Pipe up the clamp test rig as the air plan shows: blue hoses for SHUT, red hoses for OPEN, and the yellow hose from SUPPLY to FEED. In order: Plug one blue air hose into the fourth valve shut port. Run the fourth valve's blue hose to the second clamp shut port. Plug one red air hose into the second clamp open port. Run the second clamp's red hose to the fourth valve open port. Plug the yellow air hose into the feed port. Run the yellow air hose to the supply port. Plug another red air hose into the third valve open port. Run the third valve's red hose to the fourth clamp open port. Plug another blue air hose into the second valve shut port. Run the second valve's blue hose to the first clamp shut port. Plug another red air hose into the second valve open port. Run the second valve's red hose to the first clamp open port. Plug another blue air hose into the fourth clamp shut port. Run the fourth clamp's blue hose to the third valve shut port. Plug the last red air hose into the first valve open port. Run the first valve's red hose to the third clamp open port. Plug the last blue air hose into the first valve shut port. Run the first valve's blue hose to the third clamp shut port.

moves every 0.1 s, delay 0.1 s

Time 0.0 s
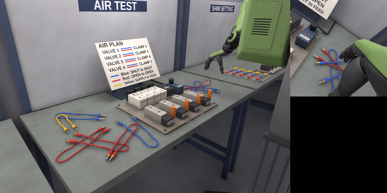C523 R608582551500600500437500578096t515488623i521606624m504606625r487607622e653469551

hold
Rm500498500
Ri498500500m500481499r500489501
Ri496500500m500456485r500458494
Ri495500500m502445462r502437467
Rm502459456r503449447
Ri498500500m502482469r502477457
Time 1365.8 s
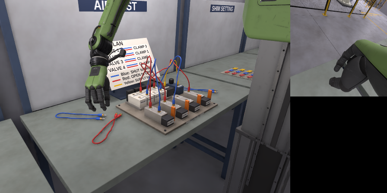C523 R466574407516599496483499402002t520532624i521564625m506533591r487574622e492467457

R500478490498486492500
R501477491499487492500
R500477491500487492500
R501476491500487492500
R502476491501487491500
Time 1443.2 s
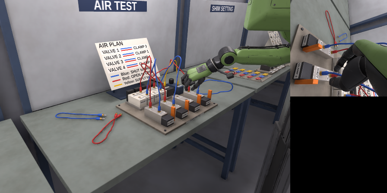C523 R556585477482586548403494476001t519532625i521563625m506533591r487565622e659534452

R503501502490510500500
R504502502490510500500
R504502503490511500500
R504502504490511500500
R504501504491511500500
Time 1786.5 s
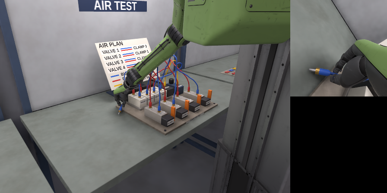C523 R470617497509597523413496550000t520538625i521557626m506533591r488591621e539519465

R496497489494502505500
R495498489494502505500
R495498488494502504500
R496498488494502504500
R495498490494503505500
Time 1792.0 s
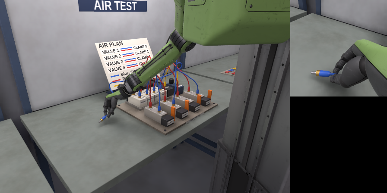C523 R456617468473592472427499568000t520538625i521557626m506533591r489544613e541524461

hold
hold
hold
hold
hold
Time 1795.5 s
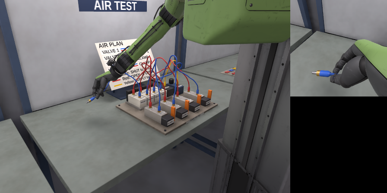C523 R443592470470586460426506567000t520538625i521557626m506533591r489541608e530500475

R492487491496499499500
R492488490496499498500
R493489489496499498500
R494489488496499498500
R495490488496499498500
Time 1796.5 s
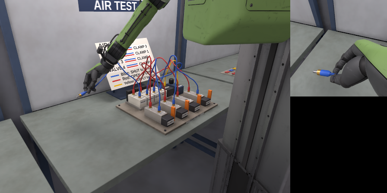C523 R437581458478582447425520563000t520538625i521557626m506533591r489540608e515483478

R499496492498500498500
R499497492
R499498494499500499500
R499498495499499499500
R500498496499499499500
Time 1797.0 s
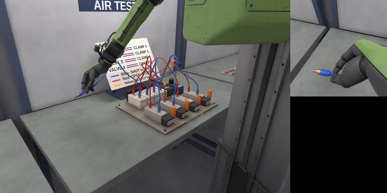C523 R437579454480581445425524562000t520538625i521557626m506533591r489540608e511480477

R500499496499500499500
hold
hold
hold
hold
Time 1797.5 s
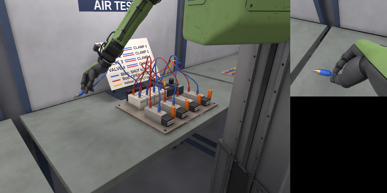C523 R437579453481581444425525562000t520538625i521557626m506533591r489540608e509478477

hold
hold
hold
B500500496
B500500482
B500500463
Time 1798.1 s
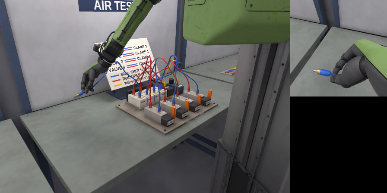C523 R437579453481581444426525562000t520538625i521557626m506533591r489540608e510478477

B500500448
R502500502 B500500441
B500500443
B500500453
B500500469
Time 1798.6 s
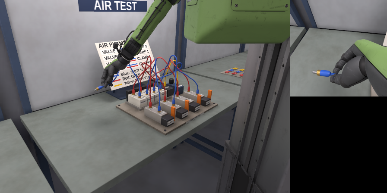C523 R457579474471581448438525574000t520538625i521557626m506533591r489540608e532479484

R498499498 B500500487
R498499498
hold
hold
hold
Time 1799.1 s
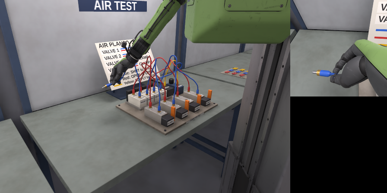C523 R463579479468581450443525578000t520538625i521557626m506533591r489540608e540478485

hold
hold
hold
hold
hold
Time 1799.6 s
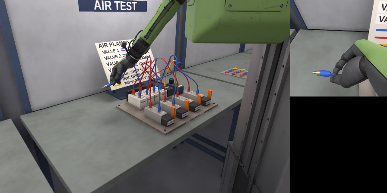C523 R463579479468581450442525578000t520538625i521557626m506533591r489540608e539478485

hold
R499499499499499500500
R498498498499498500500
R498498498498497501500
R498497497497496501500
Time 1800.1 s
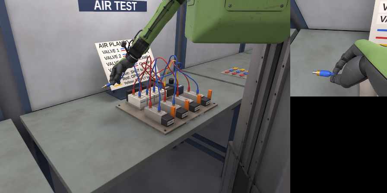C523 R463579478469580449441526577000t520538625i521557626m506533591r489540608e539478485

R497496497497496501500
R497495496497495501500
R497494495496493501500
R496492495495492501500
R496491495495492501500
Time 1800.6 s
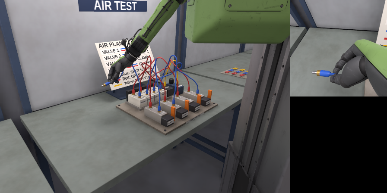C523 R462576476473576441434529569000t520538625i521557626m506533591r489540608e538477485

R497490495495492501500
R498490495494491501500
R499489495494491502500
R499488495495491502500
R499487496495492502500
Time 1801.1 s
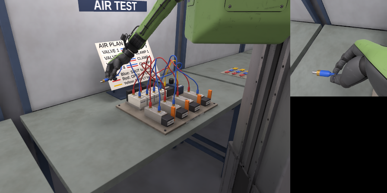C523 R460571473482569430423534554000t520538625i521557626m506533591r489540608e536476485

R500487496494492501500
R501486496494491501500
R501486496495491502500
R501486497495491502500
R502485497495491502500
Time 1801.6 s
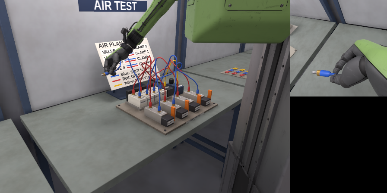C523 R461563471492561421414536537000t520538625i521557626m506533591r489540608e534474485

R503484497495491502500
R503483497495491502500
R503484497496491502500
R504484498496492502500
R504484498496492501500
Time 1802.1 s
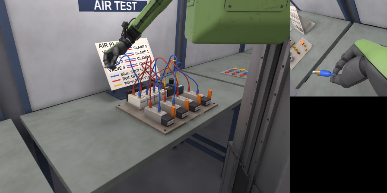C523 R463554469504554416408535518000t520538625i521557626m506533591r489540608e532472485

R504484498496493501500
R504485499496493502500
R504486499497494502500
R504487499498494502500
R503489499498495501500
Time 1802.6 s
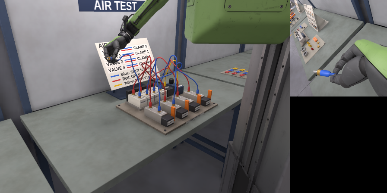C523 R465546469514548413406533503000t520538625i521557626m506533591r489540608e530471484

R503490499498495501500
R503492500498496501500
R502493500498496501500
R502494499498497501500
R501495499499498501500
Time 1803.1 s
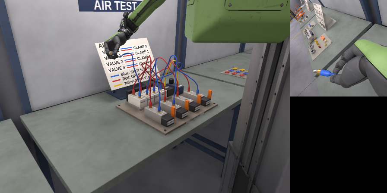C523 R467541469520546413405531494000t520538625i521557626m506533591r489540608e529469484

R501495499499498500500
R501496499
R501498499500499500500
hold
hold
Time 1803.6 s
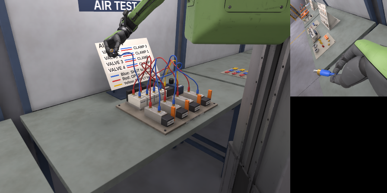C523 R467539468523544413405530491000t520538625i521557626m506533591r489540608e529469484

hold
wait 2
R501499500
hold
R500500500
hold
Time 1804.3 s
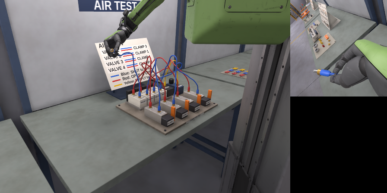C523 R468539469523544413405530490000t520538625i521557626m506533591r489540608e529469484

hold
hold
B500500495
B500500483
B500500466
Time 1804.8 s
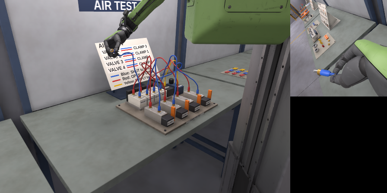C523 R468539469523544413405530491000t520538625i521557626m506533591r489540608e529469484

R502500501 B500500450
B500500440
R503500501500501501500 B500500435
B500500436
R500499499 B500500442
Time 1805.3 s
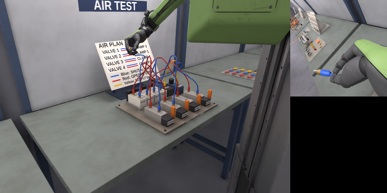C523 R491539484506544411405530509000t520538625i521557626m506533591r489541608e554469487

B500500454
B500500469
R498500499 B500500486
R497499499
R497499499500499499500
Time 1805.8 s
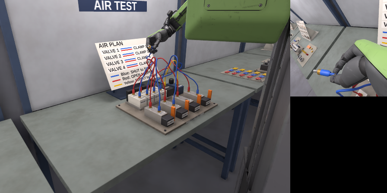C523 R511539492491545411407530524000t520538625i521557626m506533591r489541608e574469486

hold
hold
hold
hold
hold
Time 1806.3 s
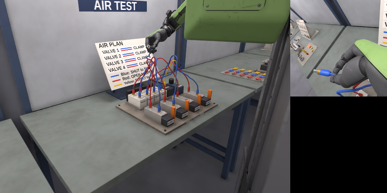C523 R510539492493545411407530523000t520538625i521557626m506533591r489541608e573468486

R500500501501499500500
R502499503502499501500
R504499504502499502500
R505499505503498502500
R506499507504497502500
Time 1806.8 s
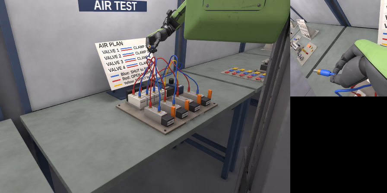C523 R511539493493546412407529522000t520538625i521557626m506533591r489541608e573469486

R507498508504497503500
R508498508505496503500
R508498509506496503500
R508498509506496504500
R509497509505496504500
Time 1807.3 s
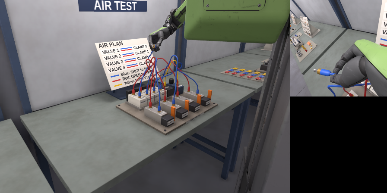C523 R515539498496554416404522518000t520538625i521557626m506533591r489541608e572468486

R509498509505495503500
R509498509506495503500
R509498508506495504500
R509498508505496504500
R509498509505496503500
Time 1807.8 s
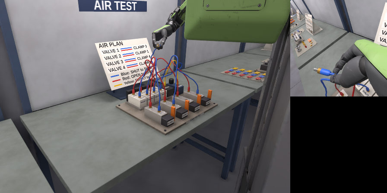C523 R520538503499562422401513511000t520538625i521557626m506533591r489541608e572468486

R510498508506495503500
R510498508506495504500
R509497508506495504500
R509497508506495503500
R510498508506495503500
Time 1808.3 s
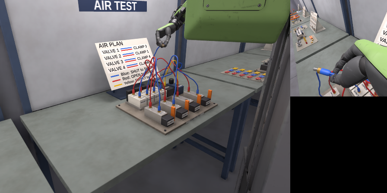C523 R525537508501570429400505504000t520538625i521557626m506533591r489541608e572468486

R510499508506495504500
R510499508506495504500
R510499508506495504500
R510499508506495504500
R510499507507495504500
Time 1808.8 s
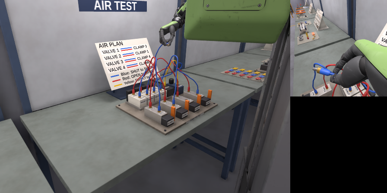C523 R531537513501578438400498495000t520538625i521557626m506533591r489541608e572469486

R510500507507495503500
R509501506506496503500
R508501505506496503500
R507501505505496503500
R506501504505497502500
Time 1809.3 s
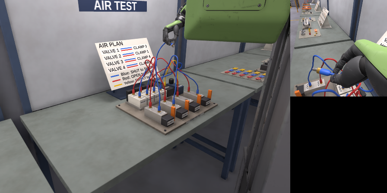C523 R536537517501585448401492486000t520538625i521557626m506533591r489541608e572470486

R506502503504498502500
R505501502503498502500
R503501502503498501500
R502501502
R501500501
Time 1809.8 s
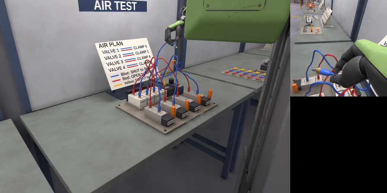C523 R539538519500589454403489480000t520538625i521557626m506533591r489541608e573470486

hold
hold
hold
R501500500501499501500
R503501501502498502500
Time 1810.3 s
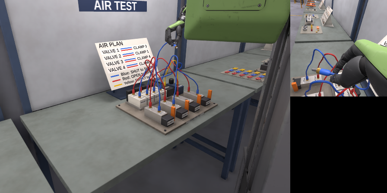C523 R539538520500589454403490480000t520538625i521557626m506533591r489541608e573470486

R505502502503498502500
R506503503504498502500
R507504503505497503500
R508505503506496503500
R509506503506496502500
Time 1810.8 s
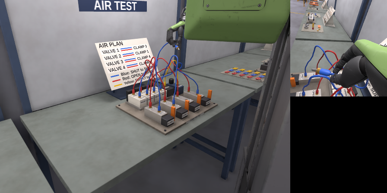C523 R542540521498592460404487475000t520538625i521557626m506533591r489541608e574471486

R510507503506496502500
R510508503506496503500
R510509502506496503500
R509509502507495503500
R509509502507495503500
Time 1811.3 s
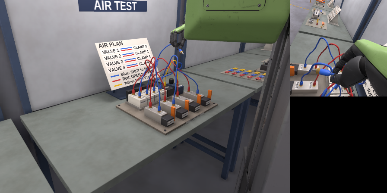C523 R547544523496595470407485466000t520538625i521557626m506533591r489541608e576473485

R509510501507495503500
R509510500506495503500
R509509500506495503500
R509509500507495503500
R508510500507494504500
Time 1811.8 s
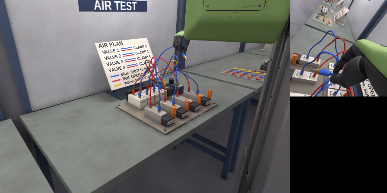C523 R552550525492598481412485455000t520538625i521557626m506533591r489541608e578475485

R508510498506494504500
R508510498506494504500
R508510498506495504500
R507510497505495503500
R506508497505495503500
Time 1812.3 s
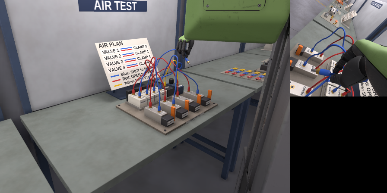C523 R556556524486599492419484444000t520538625i521557626m506533591r489541608e581477484

R505507497504496503500
R504507497503497503500
R504506497503497502500
R504505498503497502500
R502504498502498502500
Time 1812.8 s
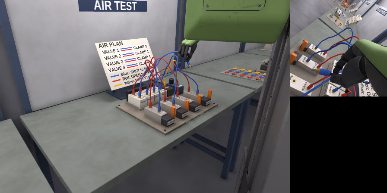C523 R559560523482598498424484437000t520538625i521557626m506533591r489541608e584479483

R501502498501499501500
R501501499
hold
hold
hold
R501501498501499501500
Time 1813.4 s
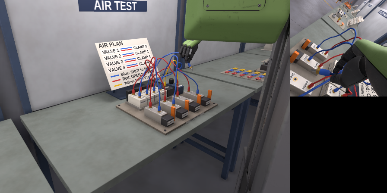C523 R559561523480598499426484435000t520538625i521557626m506533591r489541608e585479482

R501503498502498502500
R503505497502498502500
R504506496503497503500
R504507495504496504500
R504508495504496504500
